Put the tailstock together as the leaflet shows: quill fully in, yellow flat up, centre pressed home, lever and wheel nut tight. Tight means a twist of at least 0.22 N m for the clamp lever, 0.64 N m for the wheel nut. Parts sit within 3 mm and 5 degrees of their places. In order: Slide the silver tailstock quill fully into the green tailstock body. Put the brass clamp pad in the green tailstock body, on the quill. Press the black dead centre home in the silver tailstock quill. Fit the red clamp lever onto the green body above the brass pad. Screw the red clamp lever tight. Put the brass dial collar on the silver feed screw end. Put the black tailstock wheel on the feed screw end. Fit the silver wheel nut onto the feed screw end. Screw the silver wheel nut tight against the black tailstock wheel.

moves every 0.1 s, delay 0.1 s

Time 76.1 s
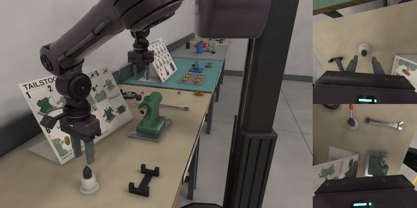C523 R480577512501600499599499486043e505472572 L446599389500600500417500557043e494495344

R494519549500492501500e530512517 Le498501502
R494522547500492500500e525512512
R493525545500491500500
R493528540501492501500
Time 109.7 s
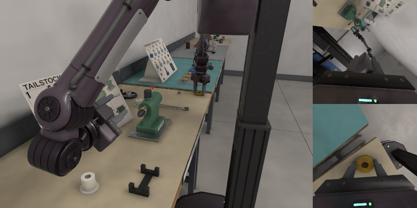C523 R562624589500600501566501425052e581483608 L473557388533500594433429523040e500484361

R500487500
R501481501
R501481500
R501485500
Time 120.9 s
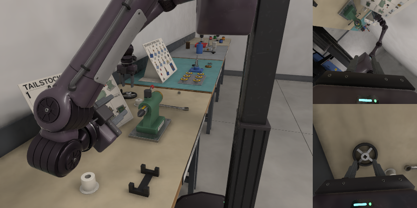C523 R454610582500600499595500468046e512491586 L473557388533500594433429523040e500483360

R502519502
R501517501
R501513500e498516490
R501508500
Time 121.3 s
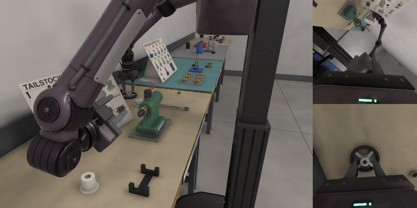C523 R454618583500600500595500469046e511498581 L472557388533500594433429523040e500483360

R502504501
hold
R501500501
R501500501500500501460
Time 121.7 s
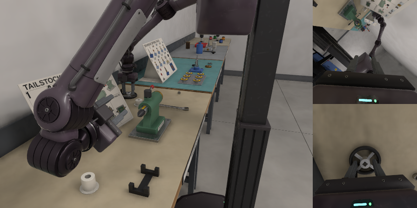C523 R454621582500600500595500469046e511501580 L473557388533500594433429523040e500483360

R502500500500500500460
R502499500500500500460
hold
hold
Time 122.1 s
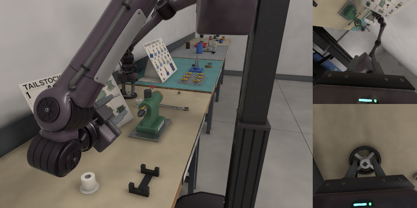C523 R454621582500600500595500469046e511501580 L473557388533500594433429523040e500483360

R501499501500500500467
hold
R502498501
R502496500
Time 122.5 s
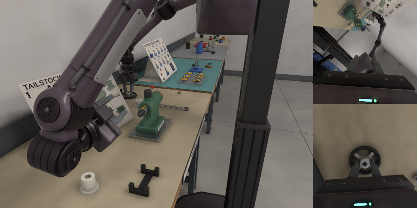C523 R454621582500600500595500469031e511501580 L473557388533500594433429523040e500483360

R502490501
R502486501
R502482501
R502481501
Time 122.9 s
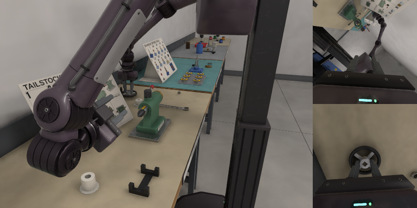C523 R454618583500600500595500469031e512498582 L472557388533500594433429523040e500483360

R502485500
R502490500
R501495500
hold
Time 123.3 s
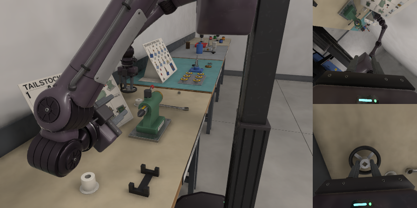C523 R455611583500600500595500469031e513494586 L473557388533500594433429523040e500483360

hold
hold
R503496500499501499500
R505493498497503497500
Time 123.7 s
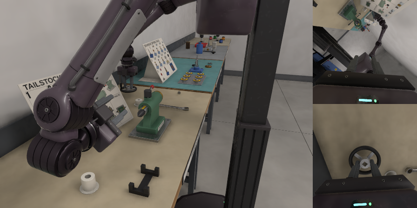C523 R455611583500600500595500468031e513494586 L472557388533500594433429523040e500483360

R508489496495507495500
R511487493493510493500
R513486490492511491500
R516488488491512489500
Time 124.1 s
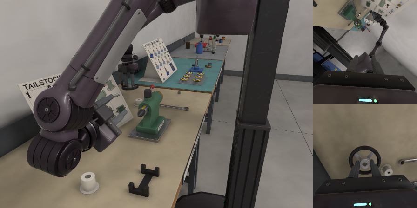C523 R457607581507599492591491460031e513493586 L473557388533500594433429523040e500483360

R518489486491513489500
R519491485491513490500
R520492485491512490500
R520493485491512490500
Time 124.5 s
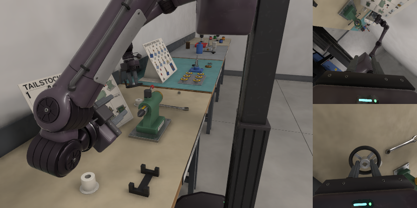C523 R465602574520595475577469445031e513494585 L472557388533500594433429523040e500483360

R519494485490513490500
R519495484490513489500
R519495485491513489500e499505497
R519495484491512490500e500502500
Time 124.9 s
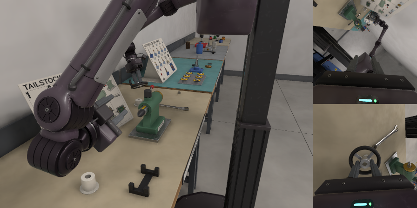C523 R473600566528586457559449437031e514496585 L473557388533500594433429523040e500483360

R519494484491512490500e503504501
R520494484491513490500e504506503
R519494484490513490500e506505504
R518495484490512490500e506506503
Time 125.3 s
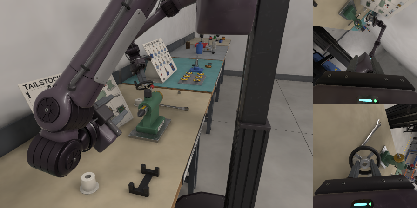C523 R479598560531576442540435436031e517498588 L473557388533500594433429523040e500483360

R517496484491512489500
R516496484491513489500
R516496484491513490500e512508506
R516496484491513490500e514508507
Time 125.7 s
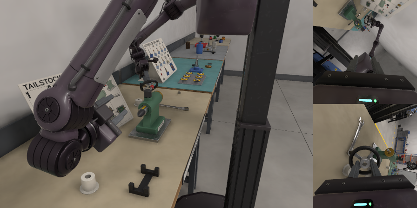C523 R487597552529560425513420441031e521501590 L473557388533500594433429523040e500483360

R516496483490512490500e516510505
R516497483490512490500e517514504
R514497484491513490500
R513497484491513490500
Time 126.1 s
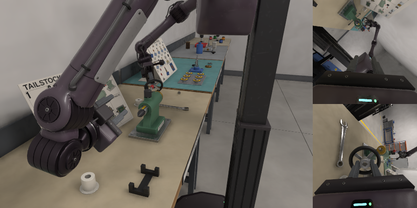C523 R492595545522546414492413451031e530506594 L473557388533500594433429523040e500483360

R513497483490513490500
R513497483490513490500
R513498483491513490500
R512498483491512490500
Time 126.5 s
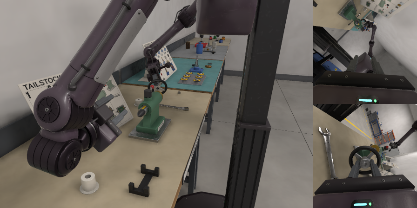C523 R498594537509529405467410470031e541512596 L473557388533500594433429523040e500483360

R511498483491512490500
R510497483491513490500
R509497483491513490500
R508498482491513490500
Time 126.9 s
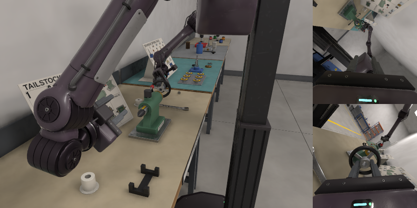C523 R502594529494516401449414490031e555519596 L473557388533500594433429523040e500483360

R506498482491513490500
R504498482491513490500
R501499482491512491500
R499499482492510492500
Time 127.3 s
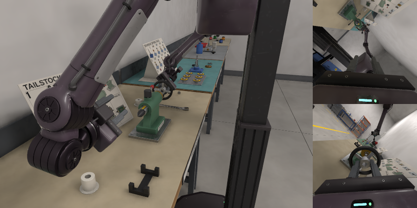C523 R504593521476505403437424512031e569524592 L473557388533500594433429523040e500483361

R498499485495507495500
R498499489498504497500
R499499493499502499500
R500499496
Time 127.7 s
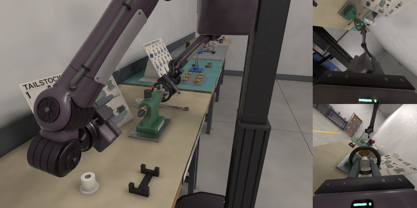C523 R503593514467501406433430523031e576529587 L473557388533500594433429523040e500484361

hold
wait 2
R501499500
R501499499
R499499497499500500500
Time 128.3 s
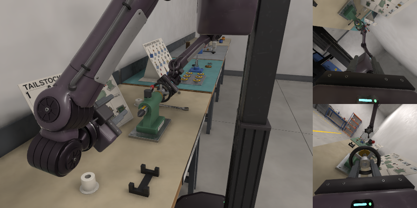C523 R503593514467501406433429523031e576529587 L473557388533500594433429523040e500483361

R498499494
R498500492
R497500490
R497500489
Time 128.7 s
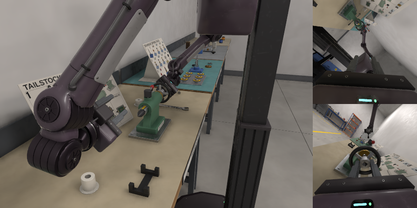C523 R502593512467500406433430524031e575531585 L473557388533500594433429523040e500483361

R497499490
R498499491
R498499490
R498499490
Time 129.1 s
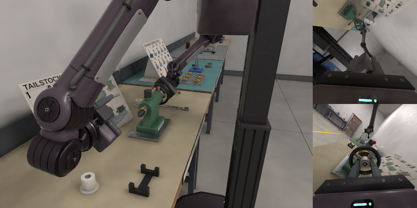C523 R500593507467500406433430523031e575533583 L473557388533500594433429523040e500483361

R498499491
R498499494
R499499495
hold
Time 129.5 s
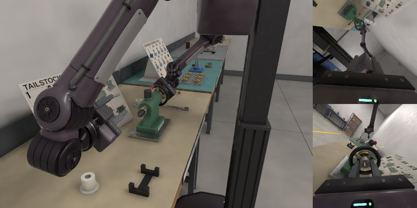C523 R499593503467500406433430523031e574534582 L473557388533500594433429523040e500483361

hold
hold
R499499495500500500515
R499499495500500500513
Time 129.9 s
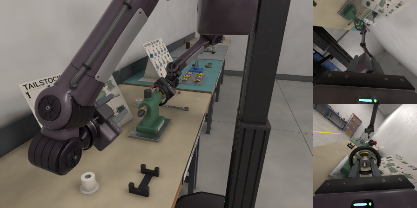C523 R499593503467500406433430523031e574534582 L473557388533500594433429523040e500484361

hold
hold
hold
hold
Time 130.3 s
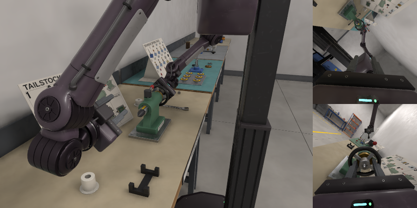C523 R498593501467500405432430523044e574535581 L473557387533500594433429523040e500484361

R503500503
R504500506
R504500510
R506500516501499501500
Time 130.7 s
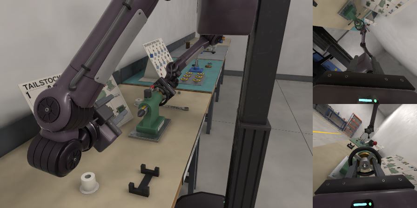C523 R498593502467500405433430523044e574534582 L473557388533500594433429523040e500483360

R509500523502499501500
R512500528505497501500
R513500530508495502500
R513500530512493503500
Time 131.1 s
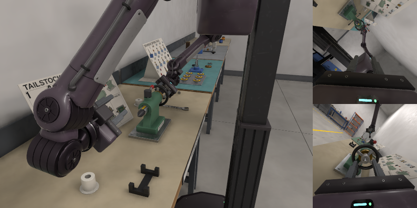C523 R502593511469504405433428519044e575530586 L473557388533500594433429523040e500483361

R514501528515492503500
R513502528516492503500
R513502528516492503503
R513502528516491503500
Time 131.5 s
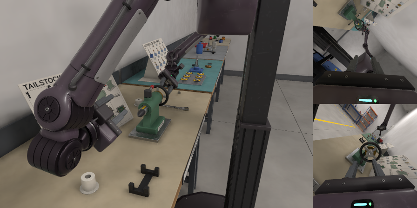C523 R507594524479523405435424495044e575520595 L473557388533500594433429523040e500484361

R514503529516491504500
R514503531516492504500
R513502531516492503493
R513502530516491503500
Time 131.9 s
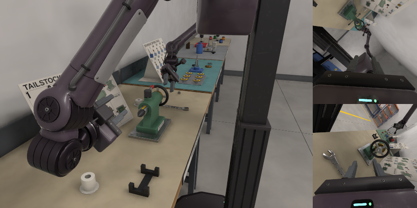C523 R513595537489545412442425469047e575509601 L473557388533500594433429523040e500484361

R513502530516491503491
R513502530516492503500
R513503531516492503500
R513503531516492504500
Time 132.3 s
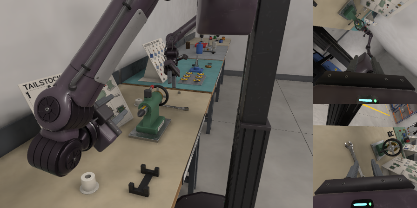C523 R518596550498566425451434444038e576499605 L473557388533500594433429523040e500484361

R513503531517491504497
R513504531517491503507
R512504531516492503500
R511504531516492503500
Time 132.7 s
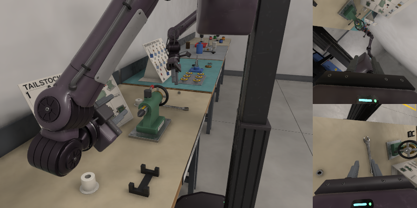C523 R523598562502581441461446425035e578491607 L473557388533500594433429523040e500484361

R511504532516492503500
R511506532516492503500
R512508531516492504500
R512511529516492504500
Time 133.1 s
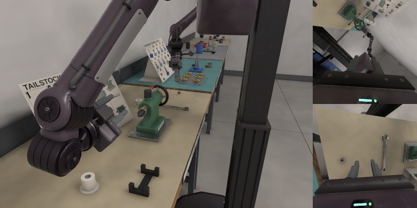C523 R527600576504593463473465410035e580484608 L473557388533500594433429523040e500484361

R510514528516492503500
R507517523515492503500
R506519518514493503500
R504518512510495502500
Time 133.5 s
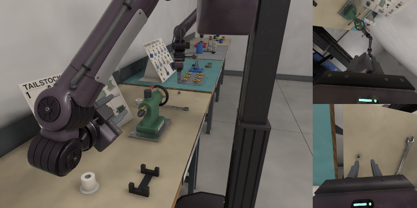C523 R531605589502599487487487402035e580482608 L473557388533500594433429523040e500484361

R502515506506497501500
R501510502
R501505500
R501502500
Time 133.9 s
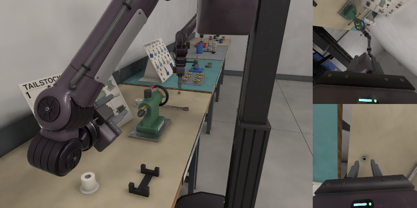C523 R532613593500600500494500400035e580487607 L473557388533500594433429523040e500484361

hold
hold
R501500500
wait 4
R500500500
hold
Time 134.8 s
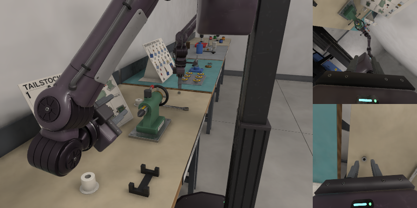C523 R532614593500600500494500400035e580488607 L473557388533500594433429523040e500484361

hold
hold
R501503501500498500500
R501507501500497500500
R501513501501496501500
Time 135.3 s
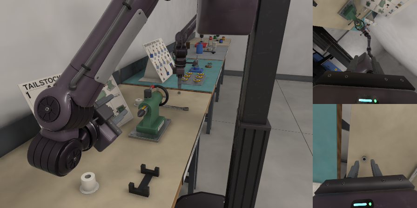C523 R532614593500600500495500400035e580488607 L473557388533500594433429523040e500484361

R500517502501495501500
R500516501500496500500
R500513501
R501509500
